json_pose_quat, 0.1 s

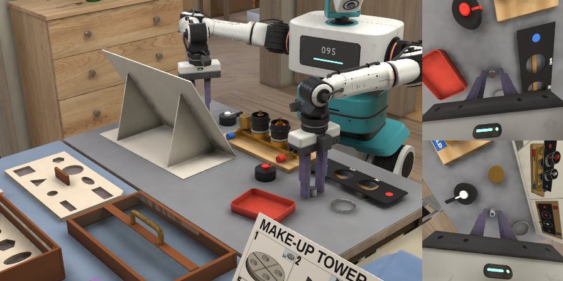R 374 -328 30, 0 0 -100, 73 -69 0, 31. L 609 211 16, 0 0 -100, -95 31 0, 38. Base. Camera 1863 887 791, -72 -57 -41, -61 79 -3
{"right": {"position": [0.374, -0.328, 0.030], "rotation": [0.001, -0.918, -0.396, 0.002], "gripper": 0.031}, "left": {"position": [0.609, 0.211, 0.016], "rotation": [0.002, -0.588, 0.809, 0.001], "gripper": 0.038}, "base": [0.000, 0.000, 0.000]}

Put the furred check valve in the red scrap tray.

{"right": {"position": [0.374, -0.328, 0.028], "gripper": 0.012}, "left": {"position": [0.610, 0.211, 0.017], "rotation": [0.001, -0.588, 0.809, 0.000]}}
